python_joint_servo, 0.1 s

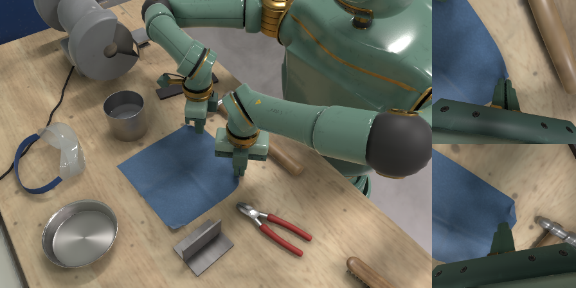R joints 99 46 -77 126 -130 124 82, 417 -174 30, 0 0 -100, -70 -71 0, 0. L joints 133 6 -115 106 136 -75 154, 418 -17 22, 0 -1 -100, -71 71 0, 2. Torso joints 224. Camera 779 351 747, -39 -50 -78, -78 62 0
right.servo_j([1.728, 0.808, -1.351, 2.208, -2.269, 2.158, 1.427])
right.gripper.move(0.000)
left.servo_j([2.319, 0.103, -1.999, 1.849, 2.382, -1.311, 2.680])
left.gripper.move(0.002)
torso.move(0.224)

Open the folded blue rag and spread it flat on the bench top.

right.servo_j([1.697, 0.808, -1.362, 2.214, -2.291, 2.133, 1.443])
left.gripper.move(0.004)
